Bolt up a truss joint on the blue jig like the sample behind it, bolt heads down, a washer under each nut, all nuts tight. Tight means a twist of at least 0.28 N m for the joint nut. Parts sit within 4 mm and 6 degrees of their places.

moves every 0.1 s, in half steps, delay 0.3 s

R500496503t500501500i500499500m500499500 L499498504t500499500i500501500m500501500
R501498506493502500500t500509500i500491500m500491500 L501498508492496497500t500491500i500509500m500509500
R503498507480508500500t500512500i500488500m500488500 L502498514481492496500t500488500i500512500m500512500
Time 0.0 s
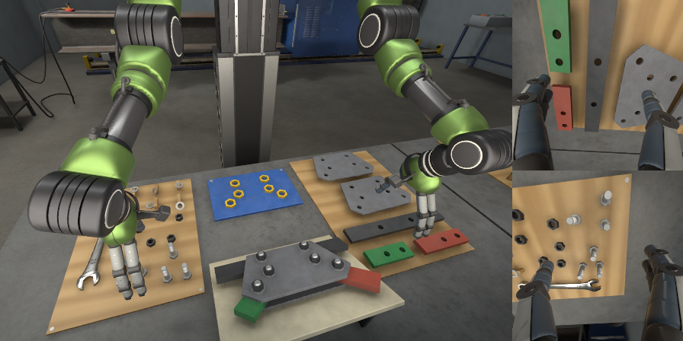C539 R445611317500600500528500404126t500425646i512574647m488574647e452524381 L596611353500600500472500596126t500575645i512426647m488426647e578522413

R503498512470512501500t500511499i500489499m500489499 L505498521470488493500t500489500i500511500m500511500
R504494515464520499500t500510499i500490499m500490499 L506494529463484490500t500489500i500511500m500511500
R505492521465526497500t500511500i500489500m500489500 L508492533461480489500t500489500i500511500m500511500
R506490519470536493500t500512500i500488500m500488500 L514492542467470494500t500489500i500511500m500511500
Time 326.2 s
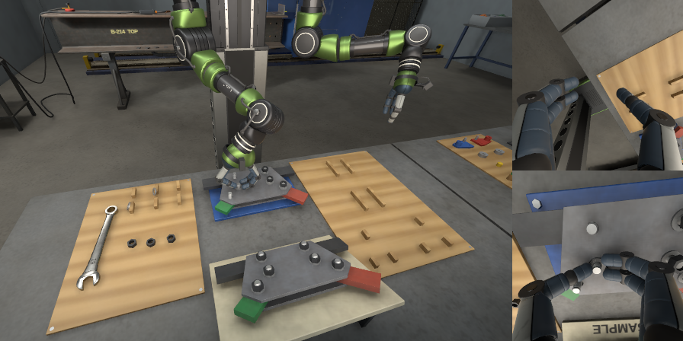C539 R492624382500600501596500529011t500485629i512513631m488514631e456543450 L624592448500600501469501405055t500537646i512465646m488464646e549545496

hold
Rt500505498i500497499m500496499
Rt500500501i500499500m500499500
Rt500498500i500502500m500502500
Rt500497500i500503500m500503500
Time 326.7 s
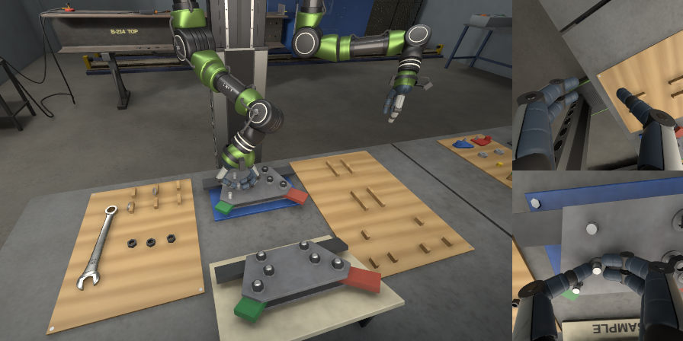C539 R492624382500600500596500529011t500485629i512513631m488514631e456544450 L624592448500600501469501405055t500537646i512465646m488464646e549545496

Rt500495500i500505500m500505500
Rt500492500i500509500m500509500
Ri500508500m500508499
Rt500495500
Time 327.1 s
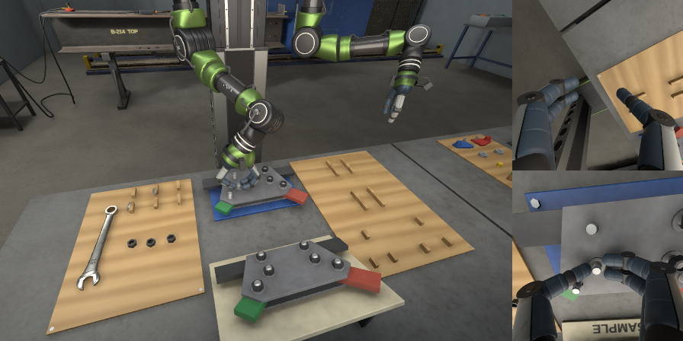C539 R492624382500600500596500529015t500483629i512515631m488516632e456544450 L624592448500600501469501405055t500537646i512465646m488464646e549545496

hold
hold
R493478503500504500500
R484444501501510498500
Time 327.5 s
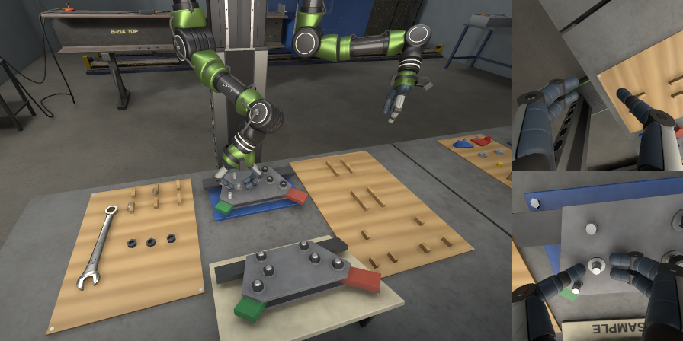C539 R492624382500600500596500529031t500475629i512523631m488524631e456544450 L624592448500600501469501405055t500537646i512465646m488464646e549545496

R461428499501530496500
R430440499500556493500
R404464497501578491500
R387484495500592490500
R381494494497598488500
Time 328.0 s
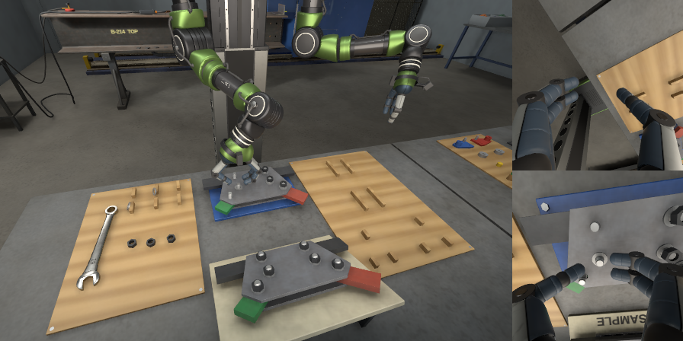C539 R489617382501600500598499520032t500475629i512524631m488524631e453544452 L624593448500600501469501405055t500537646i512465646m488464646e549545496

R380498495492598487500
R379500497485598487500
R381500498482598487500
R382500499482600487500
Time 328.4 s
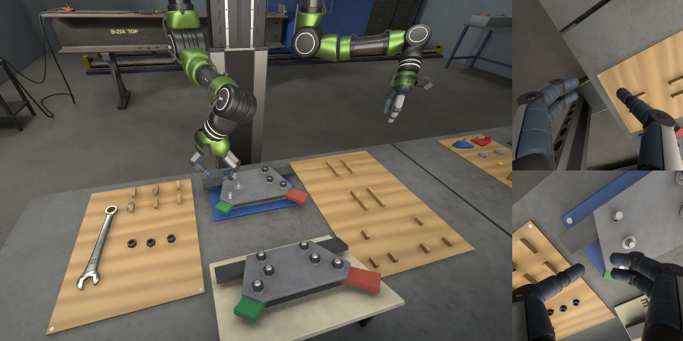C539 R475614381507600498597493478032t500475629i512524631m488524631e449545454 L624592448500600501469501405055t500537646i512465646m488464646e549545496

R382500499484600488500
R384502498485600489500
R383508495490598493500
R399524494498586496500
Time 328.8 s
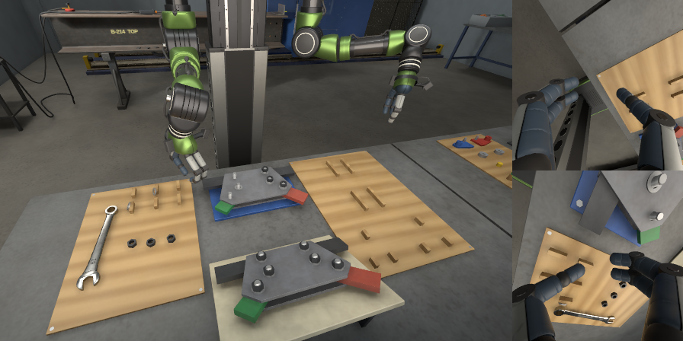C539 R456614380510598485571482432032t500475629i512524631m488524631e444545460 L624592448500600501469501405055t500537646i512465646m488464646e549545496

R423548494508566499500
R450556498511542498500
R473540500
R489520502506508499500
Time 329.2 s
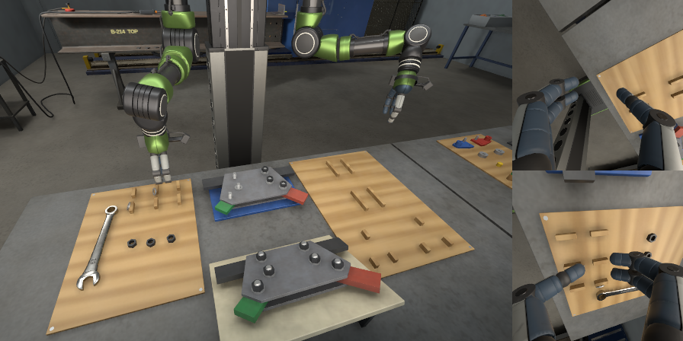C539 R438615378504597475526475407032t500475629i512524631m488524631e443545461 L624592448500600501469501405055t500537646i512465646m488464646e549545496

hold
hold
hold
hold
